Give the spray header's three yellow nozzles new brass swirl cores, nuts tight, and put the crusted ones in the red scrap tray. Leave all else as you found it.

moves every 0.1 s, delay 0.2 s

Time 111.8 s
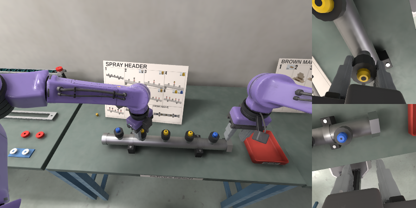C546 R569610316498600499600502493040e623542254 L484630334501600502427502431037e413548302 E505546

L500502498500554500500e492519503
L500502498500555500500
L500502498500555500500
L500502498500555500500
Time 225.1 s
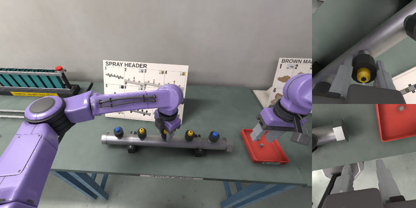C546 R591609315498600499600502494040e633560243 L512629333501600498452502588037e429577312 E505546

L500501499500528500500
hold
hold
hold
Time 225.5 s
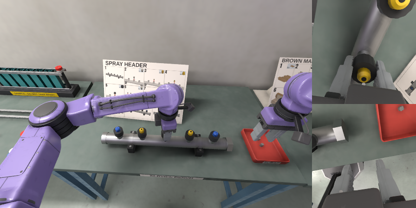C546 R591608315498600499600502494040e633560242 L512629332501600498493502600037e429581312 E505546

hold
hold
L500501499500500500515
hold
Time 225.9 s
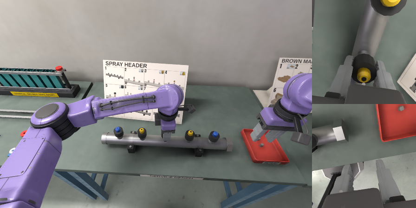C546 R591609315498600499600502494040e633560243 L512629332500600498496502600037e429581312 E505546

hold
hold
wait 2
L500500500500490500500
L500500500500477500500
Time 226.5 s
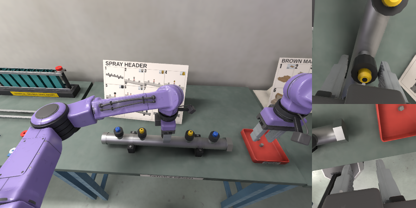C546 R591609315498600499600502494040e633560243 L512630332500600498496502600052e429581312 E505546

L500500500500459500500e500487501
L500500500500445500500
L500500500500436500500e499481500
L499500500500431500500
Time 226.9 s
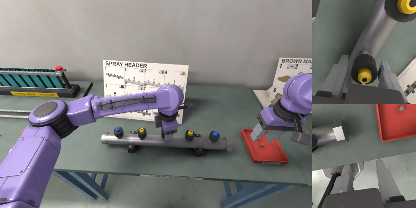C546 R591609315498600499600502494040e633560243 L512630332501600498463502593052e429578312 E505546

L499500499500429500500e501478500
L499500500500428500500
L500500500500429500500e502478499
L500499500500429500500
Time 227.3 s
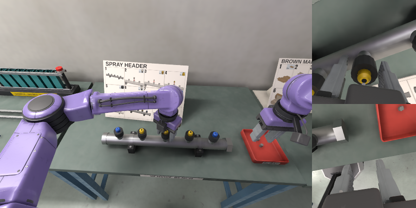C546 R591609315498600499600502494040e633560243 L511631333502600499406502534052e429571312 E505546

L500499500500429500500e503477498
L500499500500428500500
L500500500500428500500e505477497
L500500500500428500500
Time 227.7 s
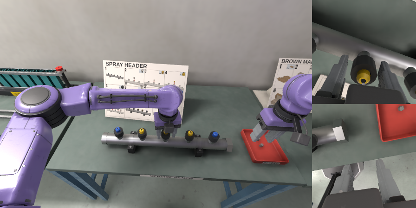C546 R591609315498600499600502494040e633560243 L510630333502600501408502460052e430564311 E505546

L499500500500429500500e506477495
L499499500500429500500
L500499500500429500500e508476494
L500499500500428500500
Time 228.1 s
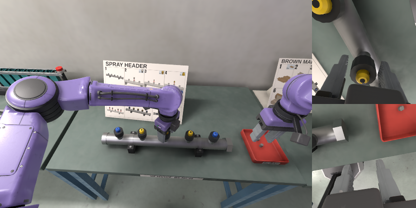C546 R591609315498600499600502494040e633560243 L509630332501600502453502412052e432556310 E505546

L500499500500428500500e510476493
L500500500500428500500
L500500500500429500500
L499499500500429500500e513475489
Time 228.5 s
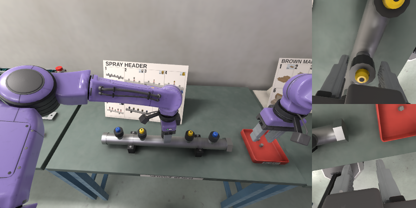C546 R591609315498600499600502494040e633560243 L509630330499600502536503407052e435548308 E505546

L499499500500429500500
L500499500500428500500e515477488
L500500500500428500500
L500500500500428499500
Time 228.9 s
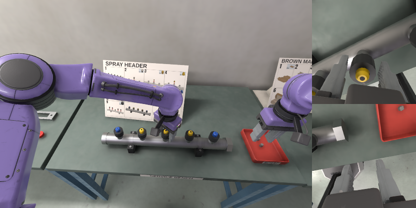C546 R591609315498600499600502494040e633560243 L510630329497600501591503458052e439540304 E505546

L500500500500429499500e520477484
L500499500500429500500
L500499500500429500500e522480482
L500499501500429500500
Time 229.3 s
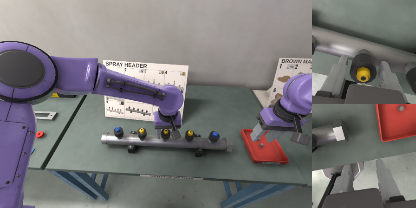C546 R591609315498600499600502494040e633560243 L511630329498600499597502523052e446533299 E505546

L499500501500429500500
L499500500500428500500e525484480
L499500500500428500500
L500499500500430500500
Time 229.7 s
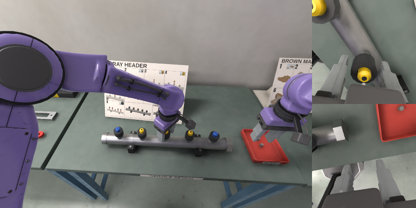C546 R591609315498600499600502494040e633560243 L512630331499600497546503589052e454527293 E505546

L500499500500439500500e523491482
L500499501501452500500
L500500500501469500500
hold
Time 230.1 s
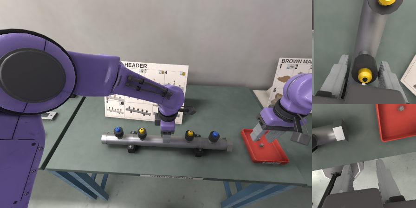C546 R591609315498600499600502494040e632560243 L512630332501600498484502599052e461524288 E505546

L499500500
hold
hold
L500500500
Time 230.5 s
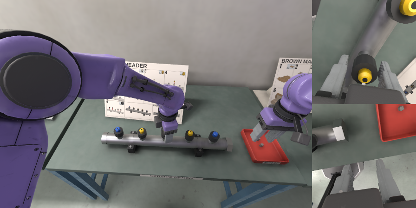C546 R591609315498600499600502494040e633560243 L512630332501600498475502597052e463523286 E505546

L500500500500500500460
L500500500500500500460
L500500500500500500460
hold
hold
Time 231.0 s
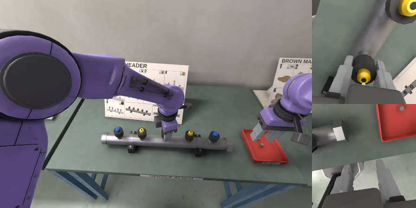C546 R591609315498600499600502494040e633560242 L512630332501600498475502597037e463523286 E505546

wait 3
L500500499499509500500
L500500499499520500500
L501500499499535500500e485505512
L501500499500547500500
L501500499499555500500e477510518
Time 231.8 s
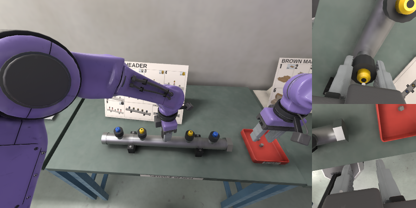C546 R591609315498600499600502494040e633560243 L512630332501600498490502600037e461524287 E505546

L501500498499559500500
L501500498499561500500e475513520
L501500498500561500500
L501500498500561500500e476516519
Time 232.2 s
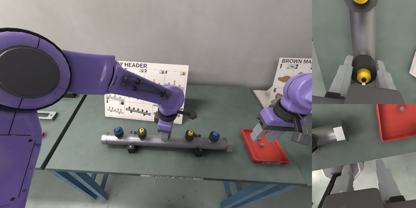C546 R592609315498600499600502494040e633560242 L512630331499600498540502591037e454526292 E505546

L501500498500561500500
L501500498500562500500
L501500498500562500500e479520517
L500500498500562500500
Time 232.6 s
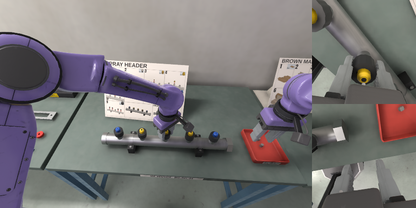C546 R592609315498600499600502494040e633560242 L512630330498600499591502541037e448531297 E505546

L500500498500561500500e481523516
L500500498500561501500
L500500498500561501500e484523514
L500500498500562501500
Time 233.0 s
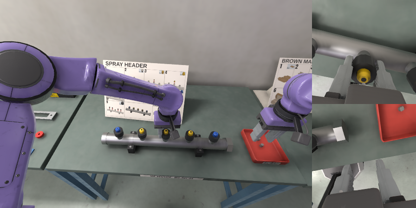C546 R591609315498600499600502494040e633560242 L510630330498600500599502486037e441537302 E505546

L500500498500562501500
L500500498500562500500e487524511
L500500498500561500500
L500500498500561501500e489525509
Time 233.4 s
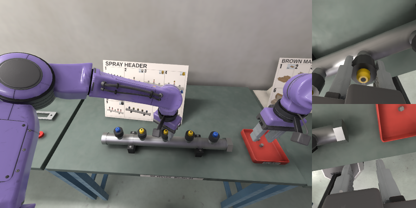C546 R591609315498600499600502494040e633560242 L509630330498600502570502429037e437544306 E505546

L500500498500561501500
L500500498500562500500
L500500498500562500500e492523507
L500500499500562500500
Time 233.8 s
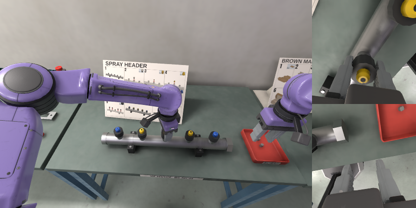C546 R591609315498600499600502494040e633560242 L509630331500600502505502400037e434551308 E505546

L500500499500562500500e493523506
L500500499500561500500
L500500499500561500500e494523504
L500500499500561500500
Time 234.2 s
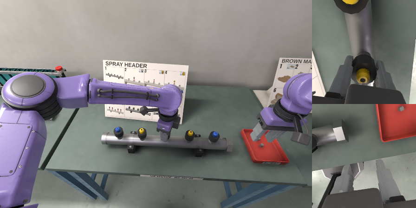C546 R591609315498600499600502494040e633560242 L509630332501600502450502414037e431558310 E505546

L500500499500562500500e495523503
R500499500 L500500499500562500500
L500500499500562500500e497522503
L500500499500561500500
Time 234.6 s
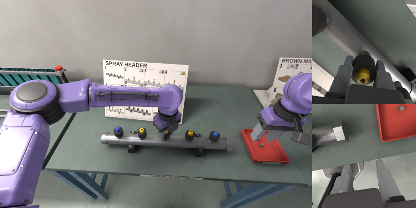C546 R591608315498600499600502494040e633560242 L510630333502600501408502461037e430564311 E505546

L500500499500561500500e498522502
L500500499500561500500
L500500499500562500500
L501500499500562500500e499521500
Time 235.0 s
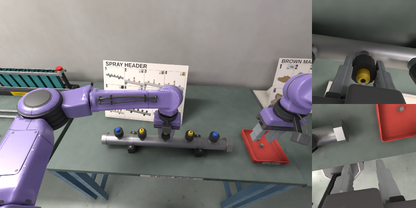C546 R591609315498600499600502494040e633560242 L511631333502600500403502525037e429571312 E505546

L501500499500562500500
L501500499500561500500e501523500
Re500500500 L501500499500560500500
L501500499500552500500
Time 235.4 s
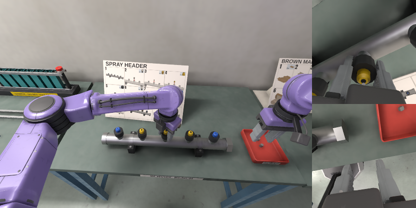C546 R592609315498600499600502494040e633560242 L512630333501600498445502583037e429576312 E505546

L501500499500542500500
L501500499500528500500
Le500508499
hold
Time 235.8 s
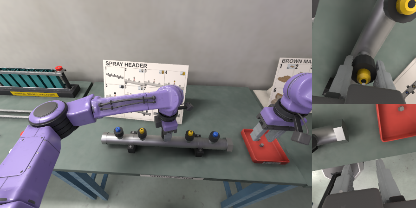C546 R592609315498600499600502494040e633560243 L512630332500600498487502599037e429580312 E505546

hold
hold
hold
L501500499500500500515
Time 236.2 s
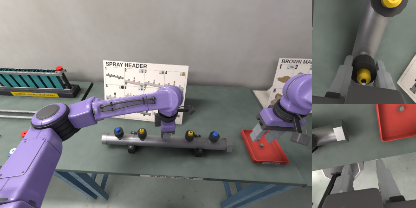C546 R592609315498600499600502494040e633560243 L512631332500600498496502600037e429582312 E505546

hold
hold
hold
hold
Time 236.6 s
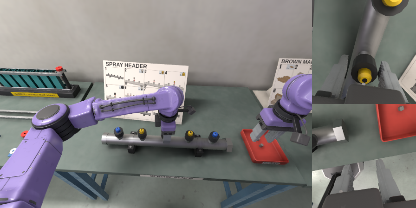C546 R591609315498600499600502494040e633560243 L512631332500600498496502600052e429582312 E505546

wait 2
L500500500500490500500
L500500500500477500500
L499500500500459500500e498487501
L499500499500445500500
L499499499500436500500e498481501
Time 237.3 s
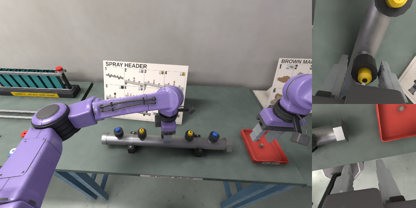C546 R591609315498600499600502494040e633560243 L512631332500600498483502599052e429580312 E505546

L500499500500431500500
L500499500500429500500e501478500
L500500500500429500500
L500500500500429500500e501478499
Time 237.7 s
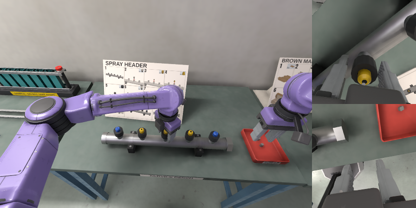C546 R591608315498600499600502494040e633560243 L511630333502600499420502560052e429573312 E505546

L500500500500429500500
L500500500500428500500e503478498
L500499500500428500500
L500499500500428500500e504477497
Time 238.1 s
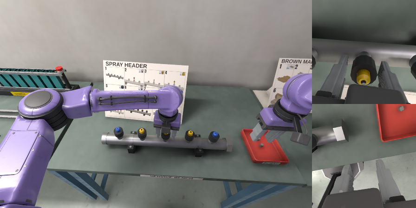C546 R591609315498600499600502494040e633560243 L510631333502600500401502488052e430566312 E505546

L500499500500429500500
L500500500500429500500e506477496
L500500500500429500500
L500500500500428500500e508476494
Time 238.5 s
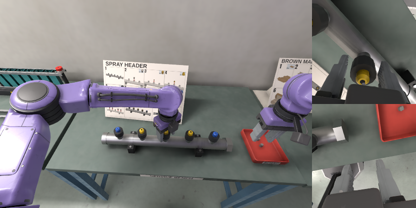C546 R591609315498600499600502494040e633560243 L509631332501600502437502422052e431559311 E505546

L499499501500428500500
L499499500500428500500e510476492
L499499500500429500500
L500500500500429500500e512476491
